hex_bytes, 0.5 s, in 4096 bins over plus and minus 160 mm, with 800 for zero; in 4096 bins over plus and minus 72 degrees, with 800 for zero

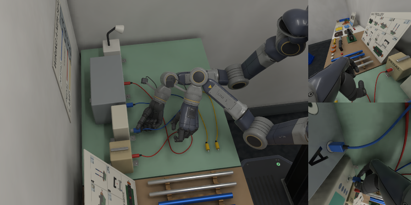R -86 1251 897, -57 -1 -82, 4 100 -4, 2, tips 15 35 125, 16 60 126, 7 45 65, -10 42 57, -21 41 52. L 50 1164 805, -44 90 -6, -12 1 99, 15, tips 17 -26 106, 17 -68 108, 7 -44 74, -10 -40 66, -21 -39 59. Base. Camera 1306, -1 77 64, 100 2 0

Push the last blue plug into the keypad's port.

82180681D8037E484BFFF800800800800800800800800800800800800800800800800800800800800800D83800800800800800800800800800800800800800800800800800800
